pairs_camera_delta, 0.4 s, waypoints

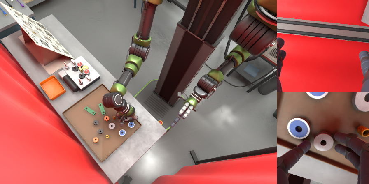R -69 151 1011, -8 42 90, -97 -25 3, 41, tips 0 -30 146, 12 28 147, -12 28 146. L 186 133 823, -66 62 -43, -12 47 87, 126, tips 0 75 145, 12 -74 147, -12 -74 147. Base. Camera 1857, 7 -43 -90

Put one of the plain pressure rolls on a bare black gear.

R: position x=-1 y=+3 z=+7 rotation rx=-0.1 ry=+0.0 rz=+0.2 grip=-1 thumb thumb_x=+0 thumb_y=+0 thumb_z=+0 index index_x=+0 index_y=+0 index_z=+0 middle middle_x=+0 middle_y=+0 middle_z=+0 | L: position x=+0 y=+0 z=+0 rotation rx=+0.3 ry=+0.4 rz=+0.0 index index_x=+0 index_y=+0 index_z=+0 middle middle_x=+0 middle_y=+0 middle_z=+0 | base forward=+0 left=+0 turn_left=+0.0
